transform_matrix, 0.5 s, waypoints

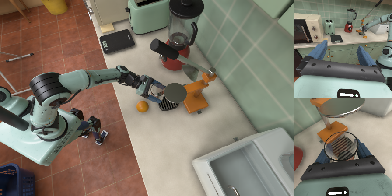R 297 -620 90, 11 -89 -44, -99 -13 0, 73. L 237 278 299, 49 -86 -14, -87 -48 -9, 94. Camera -22 -705 753, 37 19 -91, 41 -91 -3
right matrix: 0.056 -0.992 0.113 0.297 -0.436 -0.126 -0.891 -0.620 0.898 0.001 -0.440 0.090; gripper: 0.073
left matrix: -0.013 -0.870 0.492 0.237 -0.166 -0.484 -0.859 0.278 0.986 -0.093 -0.138 0.299; gripper: 0.094

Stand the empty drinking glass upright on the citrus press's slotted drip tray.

right matrix: 0.058 -0.992 0.116 0.302 -0.436 -0.130 -0.891 -0.652 0.898 0.001 -0.439 0.090; gripper: 0.063
left matrix: -0.013 -0.870 0.492 0.237 -0.166 -0.483 -0.860 0.278 0.986 -0.093 -0.138 0.299
